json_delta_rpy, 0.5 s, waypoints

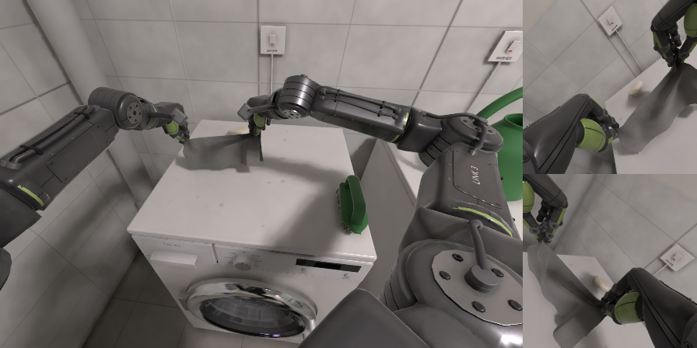R 544 -382 139, 32 -6 -95, 93 -16 32, 0, tips 15 39 125, 22 51 126, 5 51 126, -13 47 121, -28 49 110. L 639 -207 138, 21 -22 -95, -64 70 -31, 0, tips 16 -42 123, 23 -52 126, 4 -44 122, -13 -47 122, -28 -49 109. Camera 88 -53 470, 59 -46 -66, -61 -79 0

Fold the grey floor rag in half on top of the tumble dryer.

{"right": {"position": {"x": 8.0, "y": -4.5, "z": 21.2}, "rotation": {"roll": -0.1, "pitch": -1.6, "yaw": 0.1}, "thumb": {"thumb_x": 3.9, "thumb_y": 36.6, "thumb_z": -18.9}, "index": {"index_x": -3.9, "index_y": -21.4, "index_z": -10.1}, "middle": {"middle_x": 0.5, "middle_y": -10.1, "middle_z": -5.5}, "ring": {"ring_x": 0.0, "ring_y": 0.7, "ring_z": 0.9}, "little": {"little_x": 0.1, "little_y": 0.0, "little_z": 0.0}}, "left": {"position": {"x": 8.4, "y": -3.3, "z": 21.3}, "rotation": {"roll": -1.2, "pitch": -1.2, "yaw": 0.3}, "thumb": {"thumb_x": 3.0, "thumb_y": -29.7, "thumb_z": -16.1}, "index": {"index_x": -4.2, "index_y": 22.2, "index_z": -10.1}, "middle": {"middle_x": 0.3, "middle_y": 1.5, "middle_z": -1.6}, "ring": {"ring_x": 0.0, "ring_y": -0.5, "ring_z": 0.0}, "little": {"little_x": 0.1, "little_y": -0.5, "little_z": 0.5}}}
